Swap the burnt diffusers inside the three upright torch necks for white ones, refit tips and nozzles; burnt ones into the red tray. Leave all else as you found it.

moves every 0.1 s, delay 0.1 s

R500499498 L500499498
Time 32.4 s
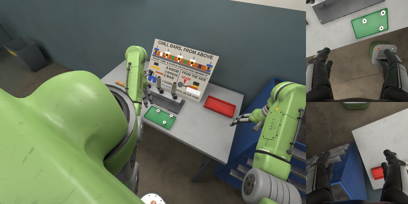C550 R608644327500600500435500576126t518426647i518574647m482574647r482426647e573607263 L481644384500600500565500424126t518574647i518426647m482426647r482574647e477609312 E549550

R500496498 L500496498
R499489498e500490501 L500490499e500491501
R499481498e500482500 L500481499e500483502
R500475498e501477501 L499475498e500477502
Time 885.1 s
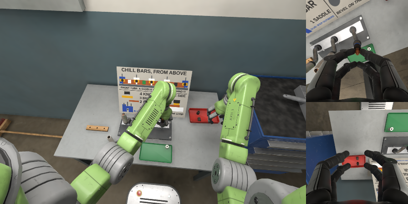C555 R578654334500600501400499508035t518474646i518526646m482526646r482475646e555614264 L509669339500600500586500449009t518513646i518488645m482494644r482506644e467616276 E505555

L502500498500481500500
L502500498500481500500
L502500498500481500500
L502500498500481500500
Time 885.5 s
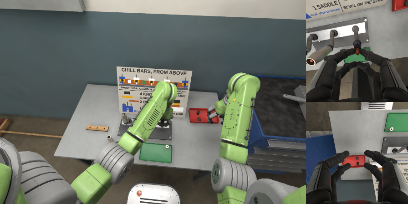C555 R578654334500600501400499508035t518474646i518526646m482526646r482475646e555614264 L511669339500600500597500475009t518513646i518488645m482494644r482506644e468617276 E505555

L503500498500481500500
L503500499500481500500
L502500499500481500500
L502500499500481500500
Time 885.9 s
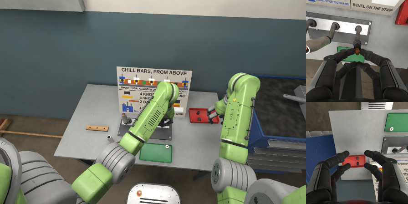C555 R578654334500600501400499508035t518474646i518526646m482526646r482475646e556614264 L512669338500600500600500504009t518513646i518488645m482494644r482506644e468618276 E505555

L502500499500482500500
L502499500500482500500
L503500500500481500500
L503500500500481500500
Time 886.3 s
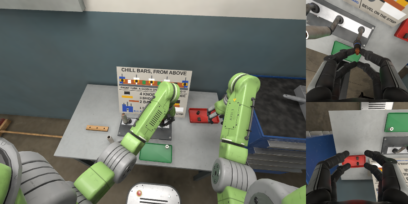C555 R578655334500600501400499508035t518474646i518526646m482526646r482475646e555614264 L513669339500600500595500532009t518513646i518488645m482494644r482506644e469619277 E505555

L502500500500481500500
L502500500500481500500
L502500501500481500500
L502500501500481500500
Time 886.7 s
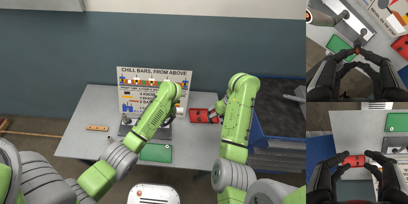C555 R578654334500600501400500508035t518474646i518526646m482526646r482475646e556614264 L515669339499600500582501558009t518513646i518488646m482494644r482506644e470620278 E505555

L502499501500481499500
L502499501500481499500
L501500501500481500500
L501500501500481500500
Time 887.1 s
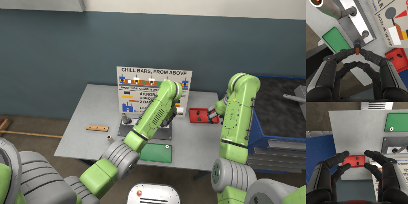C555 R578654334500600501400500508035t518474646i518526646m482526646r482475646e556614264 L516669340500600500561500579009t518513646i518488646m482494644r482506644e471621279 E505555

L501500502500482500500
L501500502500482500500
L501500502500481500500
L501500502500481500500
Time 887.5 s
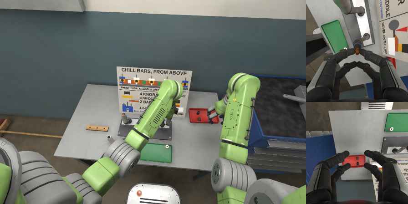C555 R578654334500600501400499508035t518474646i518526646m482526646r482475646e555614264 L517669341500600500537500593009t518513646i518488646m482494644r482506644e472622280 E505555

L500500502500481500500
L500500502500481500500
L500500502500481500500
L499500502500481500500
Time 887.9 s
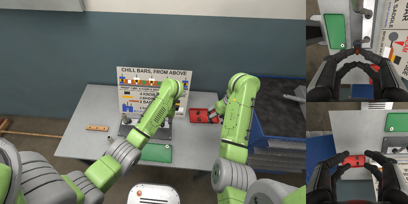C555 R578654334500600501400499508035t518474646i518526646m482526646r482475646e556614264 L517669343499600499508501600009t518513646i518488646m482494644r482506644e473623282 E505555

L499499502500481499500
L499499502501481499500
L499500502501481500500
L499500501500481500500
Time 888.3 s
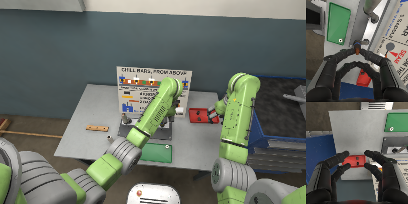C555 R578655334500600501400499508035t518474646i518526646m482526646r482475646e555614264 L517669344500600500479500598009t518513646i518488646m482494644r482506644e473623282 E505555

L499500501500482500500
L499500502500482500500
L498500502500481500500
L498500501500481500500
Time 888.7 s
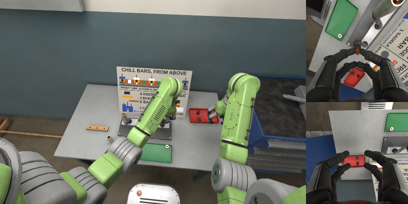C555 R578654334500600501400500508035t518474646i518526646m482526646r482475646e556614264 L517669345500600500453500588009t518513646i518488645m482494644r482506644e474624284 E505555

L498500501500481500500
L498500502500481499500
L497500502500481499500
L497500501500481500500
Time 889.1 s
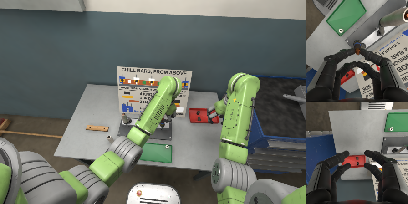C555 R578654334500600501400499508035t518474646i518526646m482526646r482475646e556614264 L516669346500600500429500571009t518513646i518489645m482494644r482506644e474625284 E505555

L497500501500481500500
L497500501500481500500
L497500501500481500500
L497499501501481500500t500490496i500512496
